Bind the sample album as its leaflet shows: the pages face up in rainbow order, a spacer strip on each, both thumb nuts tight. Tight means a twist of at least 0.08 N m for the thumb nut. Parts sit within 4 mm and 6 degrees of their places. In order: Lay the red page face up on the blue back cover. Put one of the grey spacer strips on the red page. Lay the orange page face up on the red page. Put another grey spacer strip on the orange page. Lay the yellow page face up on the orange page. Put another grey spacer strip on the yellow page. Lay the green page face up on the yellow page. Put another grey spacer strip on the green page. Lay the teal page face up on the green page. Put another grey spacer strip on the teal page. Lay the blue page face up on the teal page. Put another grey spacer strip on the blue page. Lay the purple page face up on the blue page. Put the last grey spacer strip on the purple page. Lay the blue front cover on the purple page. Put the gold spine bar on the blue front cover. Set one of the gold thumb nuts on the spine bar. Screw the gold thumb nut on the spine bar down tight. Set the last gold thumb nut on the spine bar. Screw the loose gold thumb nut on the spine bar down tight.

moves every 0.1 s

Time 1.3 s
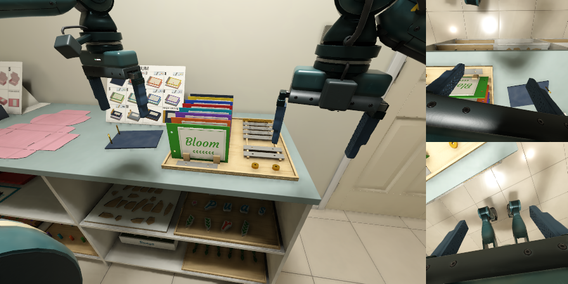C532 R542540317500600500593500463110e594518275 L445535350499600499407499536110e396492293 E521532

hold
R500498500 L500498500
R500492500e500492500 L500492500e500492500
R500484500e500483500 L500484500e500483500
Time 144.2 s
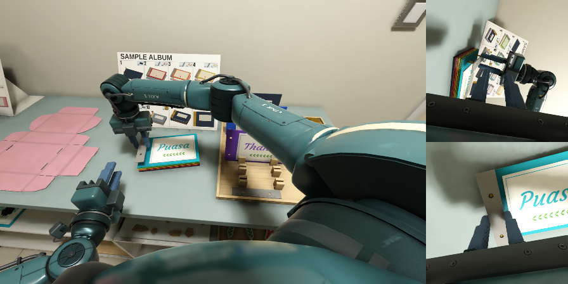C544 R435605361502600501599498513027e507547339 L432590324486509599492401508026e379561230 E464544

R500502501
R499502500
R499502500
R500502500
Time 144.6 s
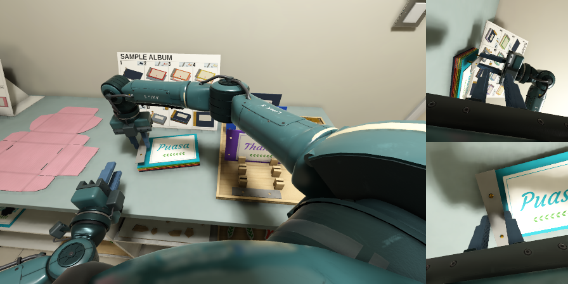C544 R435606361502600501599498513027e506547339 L432590324486509599492401508026e379561230 E464544

hold
hold
hold
R500508500
R500516500499500500515
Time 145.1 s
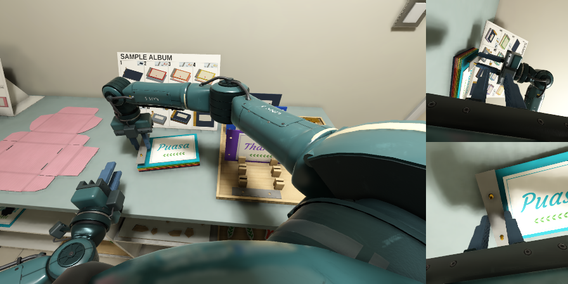C544 R435609361502600501599498513027e506548339 L432589324486509599492401508026e379561230 E464544

R500514499499500500509
hold
hold
R500497500
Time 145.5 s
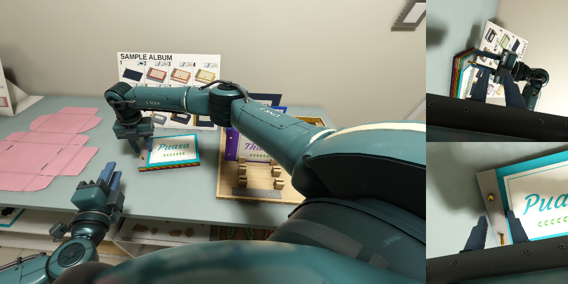C544 R435611361502600500599498513036e506550338 L432589324486509599492401508026e379561230 E464544

R501486501500501500500
R504474501500502500500
R516468503499506502500
R529467505497512504500
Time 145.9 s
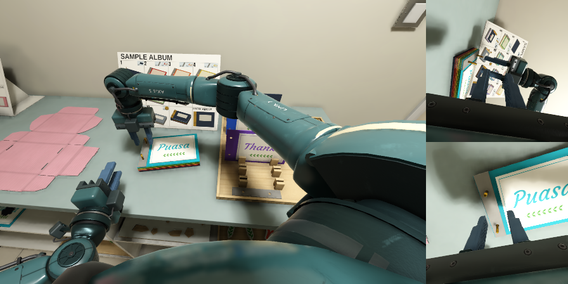C544 R440600362500600499600500507036e510546341 L432590324486509599491401507026e379561231 E464544

R538470507495516505500
R540472507495517505500
R541473507494517505500
R541473507494517505500
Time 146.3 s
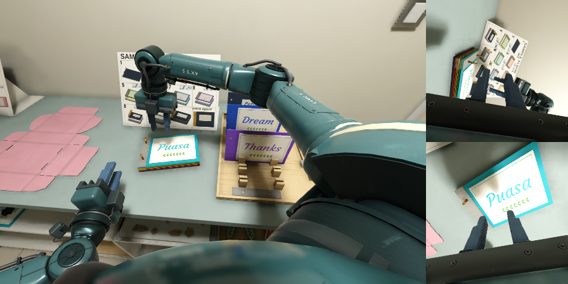C544 R457588365491599493598508482036e531543347 L432590324486509599492401508026e379561230 E464544

R542473508494518505500
R543473508495518505500
R543474508495518505500
R543475508495517505500
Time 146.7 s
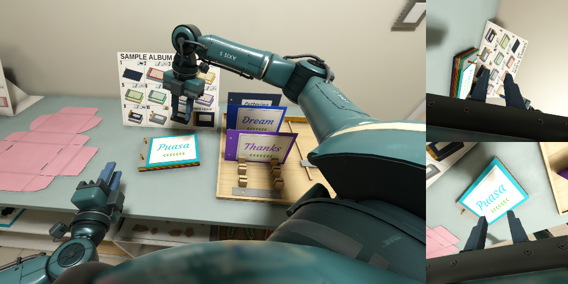C544 R475577368481598490589513457036e551540347 L432589324486509599492401508026e379561230 E464544

R542479508494517504500
R543482508494517505503
R543486508495517505500
R542490507495517505494
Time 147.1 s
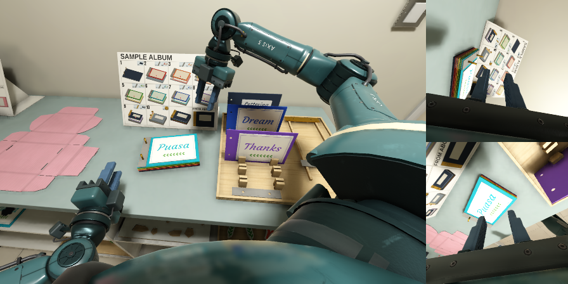C544 R493570371471595489574515435039e569539342 L432589324486509599492401508026e379561230 E464544

R541494507495517505500
R542497507495518505495
R543500508495518505500
R543501509495517505500
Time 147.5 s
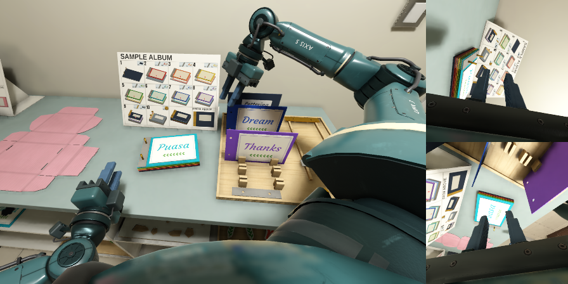C544 R511569374461592491554515417031e586538333 L432589324486509599492401508026e379561230 E464544

R542501509495517505500
R542500509495517505497
R542500510495517505507
R542501510495517505500
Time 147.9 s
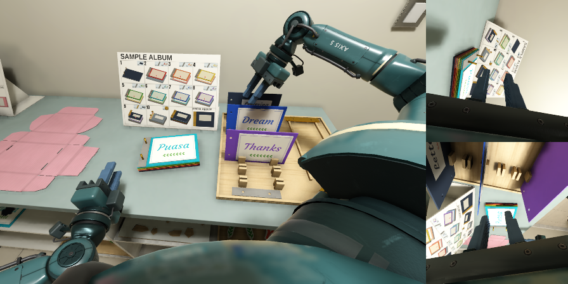C544 R528569377452588495530512405028e598536323 L432589324486509599492401508026e379561230 E464544

R541502510495518505500
R542502510495518505497
R542501509495517505507
R541500508495516505500
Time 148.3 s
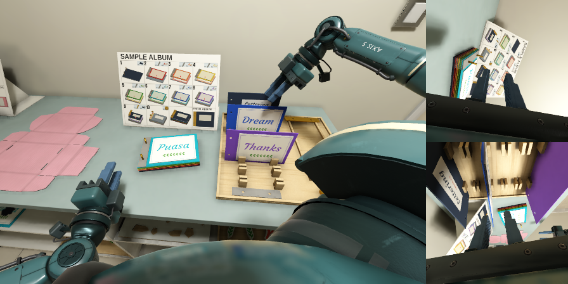C544 R546570381445584502505506400025e605532313 L432590324486509599492401508026e379561230 E464544

R534500507496514504500e510499485
R526502505497511503500e506500490
R513501503
R505501501500502500503
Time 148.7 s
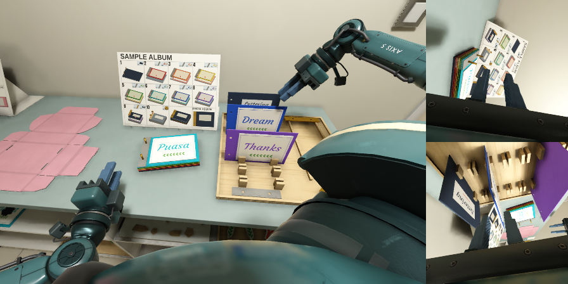C544 R555570383442582506492502400025e608531308 L432589324486509599492401508026e379561230 E464544

hold
R500500500500500500496
R500502500500500500494
R499512499
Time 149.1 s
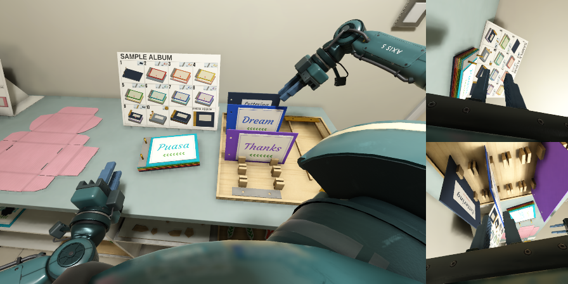C544 R555571383442581507491502400022e608531308 L432589324486509599492401508026e379561230 E464544

R499522499
R500528499
R500528500
R500522500
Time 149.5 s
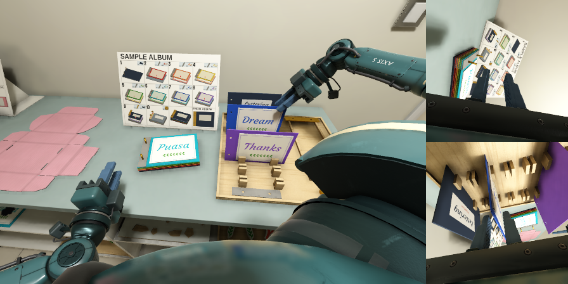C544 R555582382443582507491502400022e608531307 L432589324486509599492401508026e379561230 E464544

R499513500500500500503
R500507500
R500504500
R500502501500500500495
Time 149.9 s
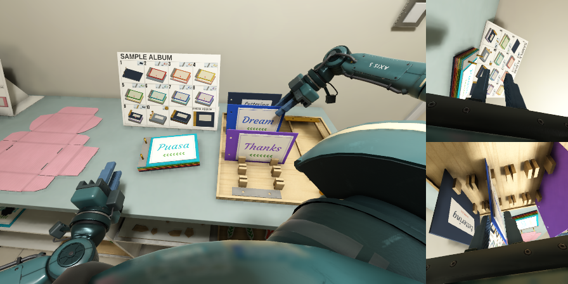C544 R555585383443582507491502400025e608531308 L432589324486509599492401508026e379561230 E464544

R500501500
hold
R500500500500500500480
hold
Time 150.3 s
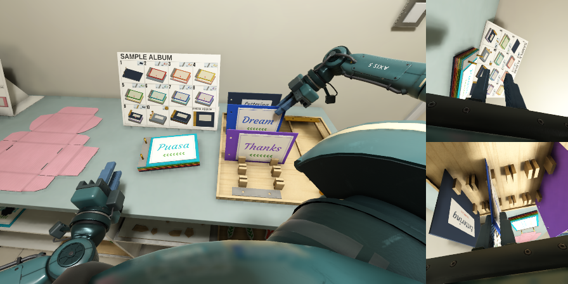C544 R555585383442581507491502400007e608531308 L432589324486509599492401508026e379561230 E464544

R500500500
hold
R500498500
R501486501
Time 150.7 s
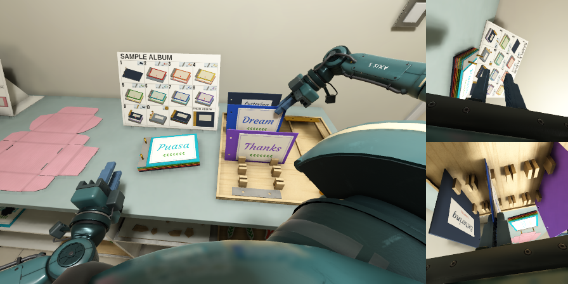C544 R555585382443582506492502400003e608531308 L432589324486509599492401508026e379561230 E464544

R501471501
R502456501
R502448500
R501444500500500500500
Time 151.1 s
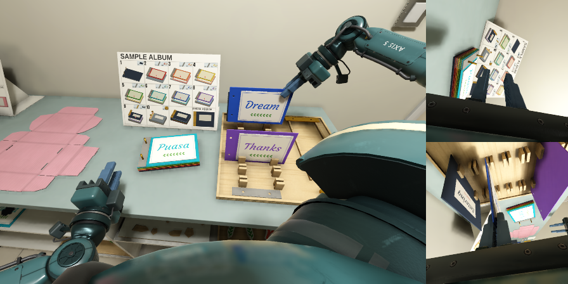C544 R556566383443582507491502400003e608531308 L432589324486509599492401508026e379561230 E464544

R499444500
R498446500
R496450499499500500500
R486465497493500501500
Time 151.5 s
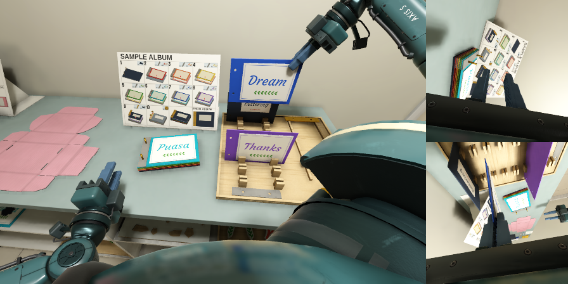C544 R554544382443582505491501400003e604532314 L432589324486509599492401507026e379561231 E464544

R474483496488500501500
R465501495484499501500
R462510493482499501500
R462514493481500502500e481504520
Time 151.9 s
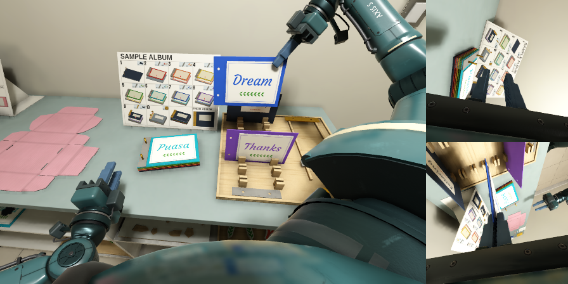C544 R540544380442580485493477403003e595535325 L432589324486509599492401508026e379561230 E464544

R463513493481500502500e481503518 Le500498500
R463512493481500502500e480505518
R462511493481499501500e477507518
R462511494482499501500
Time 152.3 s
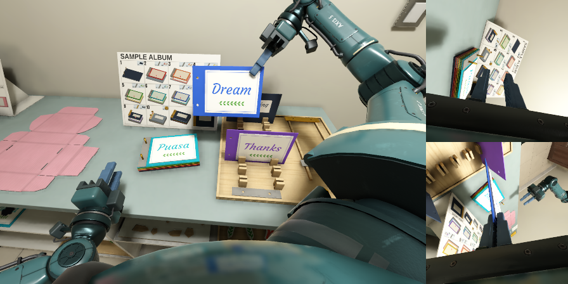C544 R524549377440571463494450413003e586537333 L432589324486509599492401508026e379561231 E464544

R462511494482500502500 L500499501501500500500
R462513493481500502500 L504495504505501501500
R462513493481500501500 L509490509509503501500
R462512494481500501500 L513486513513505502500
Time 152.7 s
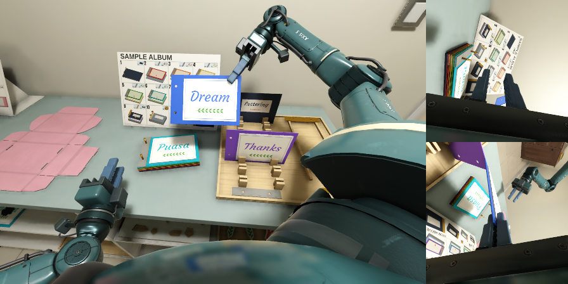C544 R508554374439558446495429430003e576541339 L434587327489500599493400499026e380562232 E464544

R463511495482500502500 L515484516517507503500
R463511495481499502500 L516482517518507504500
R463511494482499501500 L516482516518507504500
R467510495484500501500 L514484513516506503500
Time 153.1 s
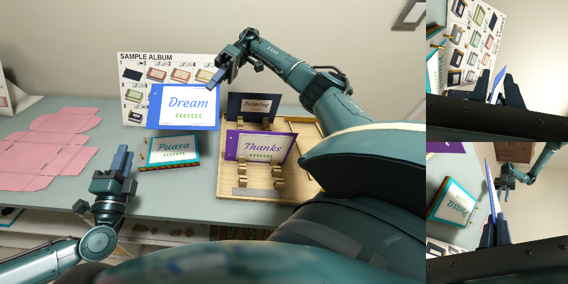C544 R492559371439540432497413451003e562546344 L441580333499474597497404474026e384566237 E464544

R474507496487501501500 L512487510513505503500
R483505498491500501500 L509490507509503502500
R489502499495500501500 L505494504506502501500
R494501499 L502497502
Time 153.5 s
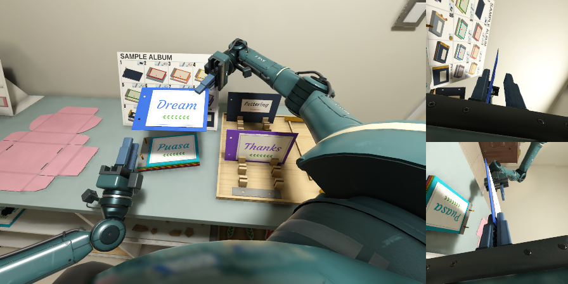C544 R486560371438531428498408462003e555549345 L444576336504462593498407462026e387567241 E464544

R497500499499500500500
L500500500501500500500
L500500500
hold
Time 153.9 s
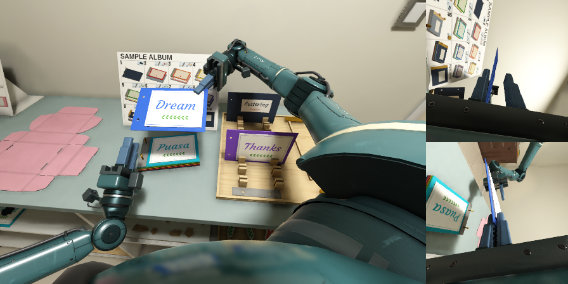C544 R485561370438531427498407462003e554549345 L444576336504461592497408462026e388568241 E464544

hold
L501496510500500500494
L502493519500500500488e507495514
L503492523501500499500e509494517
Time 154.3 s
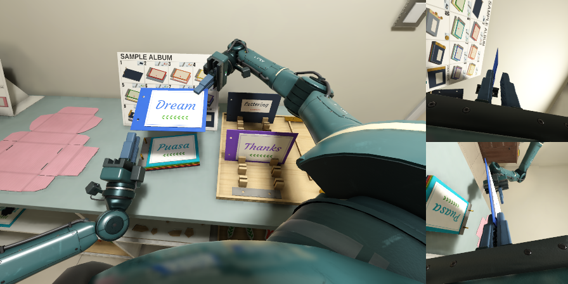C544 R485561371438531427498407462003e554549345 L445574341504461592497408461014e389567244 E464544

L503494521
L502496515
L501497509
L500498504
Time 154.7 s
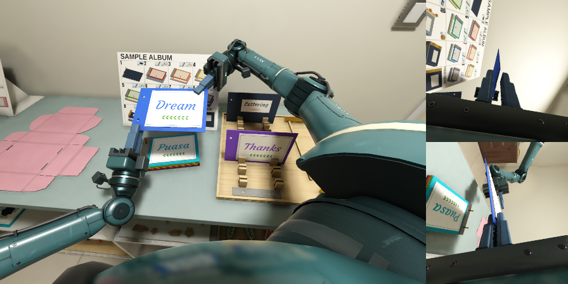C544 R485561371438531427498407462003e554549345 L446573347504460592496408461014e392566248 E464544

L499499502500499500503
hold
L500501500500500500495
hold
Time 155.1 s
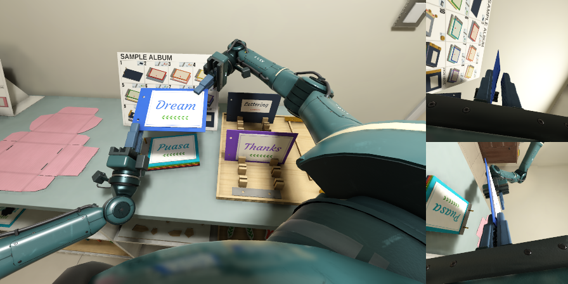C544 R485561371438531427498407462003e554549345 L445573347503460592497408461012e392566249 E464544

L500500500500500500484
L500500500
hold
hold
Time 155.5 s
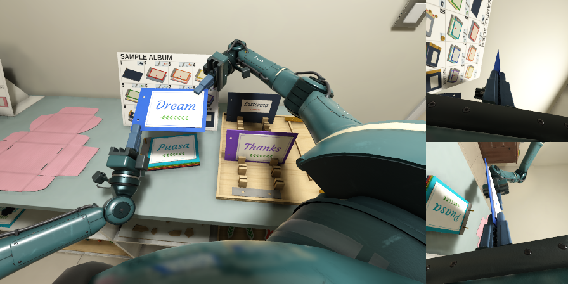C544 R485561371438531428498407462003e554549345 L445573347503460592497408461001e392566249 E464544

R500500500499500500515
hold
hold
hold
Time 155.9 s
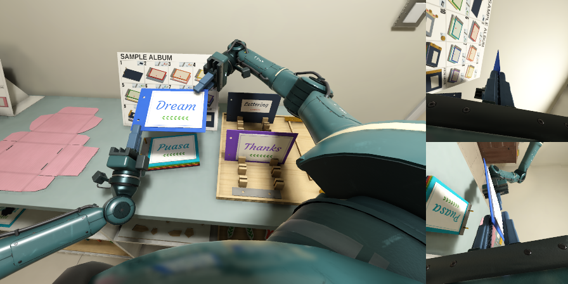C544 R485561371438530427498407463018e554549345 L445573347503461592497408461001e392566249 E464544

R507499502500500500507
R521497504
R535496506503500500505
R545499506508500498500
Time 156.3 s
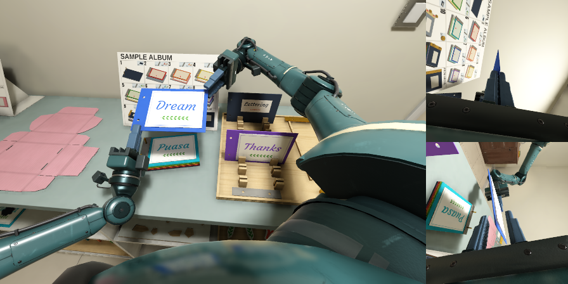C544 R495560372438533428498408460030e558548345 L445573347503461592497408461001e392566249 E464544

R548502505513500496500 L499503500498499500500
R546504503516501494500 L497508499494498500500
R544506501517500493500 L495515499489496500500
R544507499518500493500 L494521498485495500500
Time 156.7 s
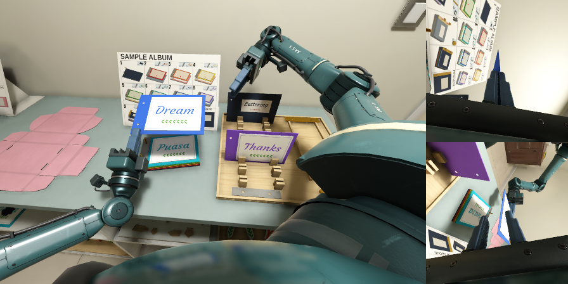C544 R515562373442553439490420440030e573545340 L444577347499471596499404471001e391566248 E464544

R545506497518499493500 L493525498483494500500
R547506496518499492500 L493525497482494500500
R547506494517498491500 L493525497483494500500
R546506493517498491500 L492526498483494500500
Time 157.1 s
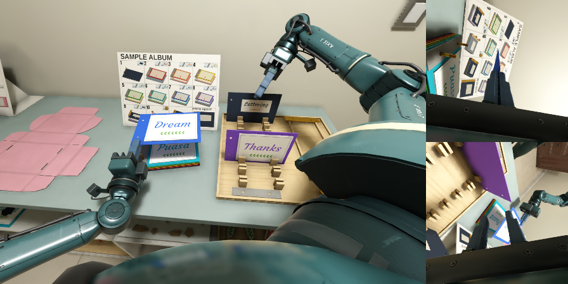C544 R534565371450574454483440422030e588540331 L441588346491496600501400496001e390566246 E464544

R546506490517497490500 L493528498486495500500
R546507488516496490500 L495527498491496500500e503501503
R547507485515496489500 L497524498495498500500
R548507482515496489500 L499516499
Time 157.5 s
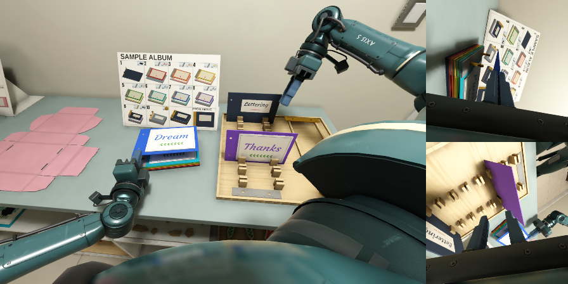C544 R554568366465589472480463409030e602533317 L439598345486509599501400509001e391566247 E464544

R547506479514495488500e527485457 L500509500
R546505477513494488500 L500505500
R545505476513493487500
R545505472512492487500
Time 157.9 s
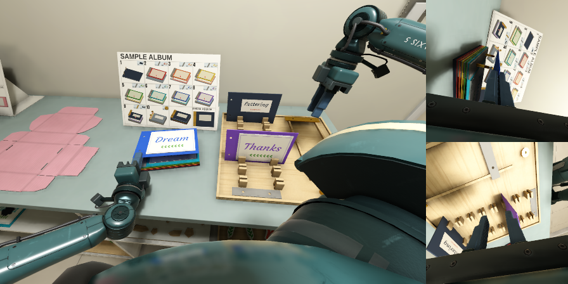C544 R574570356484598488484486402030e612526298 L439600345486509599501400509001e391567247 E464544

R543512472511493487505
R540523474509494488500e509492453
R533535480506495491506e506498463 L500500500
R523545488503497496500e503501478
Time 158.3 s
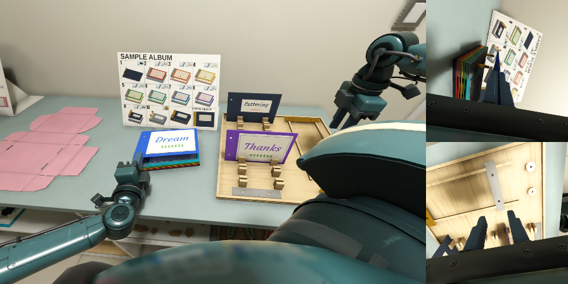C544 R589581346499600499491499400037e616523279 L439600345486509599501400509001e391567247 E464544

R515548494501499498504e501501492
R511544498e501503499
R507533500
R504521500
